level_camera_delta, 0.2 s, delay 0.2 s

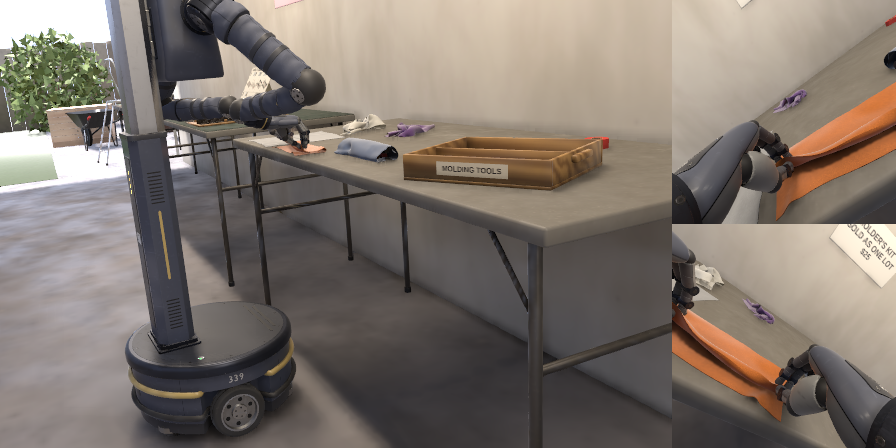R -133 256 2026, 39 89 23, 83 -45 32, 0, tips 16 45 122, 21 57 125, 4 55 125, -12 52 121, -28 54 109. L -189 256 2223, 44 89 10, -83 45 -32, 0, tips 17 -43 122, 21 -58 125, 4 -57 125, -12 -53 121, -28 -55 110. Base. Camera 1086, -2 25 97, 100 8 0

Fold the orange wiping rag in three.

R492502497501500497500t501509497i499492497m500498499l500500500 L490502496501500497501t500490496i499507498m500502499r500499500l500499500
